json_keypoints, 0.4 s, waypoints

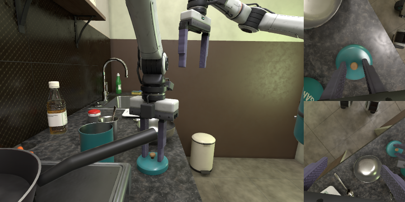R 440 8 299, 0 0 -100, 0 100 0, 128. L 417 233 35, 0 0 -100, -94 -34 0, 38. Camera 125 527 281, 70 -68 -20, -70 -72 2
{"right": {"points": [440.2, 7.7, 418.5, 440.4, -66.2, 298.5, 440.2, 81.8, 298.6]}, "left": {"points": [416.9, 233.8, 155.4, 389.1, 223.5, 35.6, 444.0, 243.4, 35.3]}}

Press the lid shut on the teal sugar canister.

{"right": {"points": [440.2, 7.6, 418.0, 440.2, -66.3, 298.0, 440.1, 81.7, 298.1]}, "left": {"points": [416.8, 234.2, 154.5, 407.3, 230.2, 34.5, 426.4, 237.1, 34.5]}}
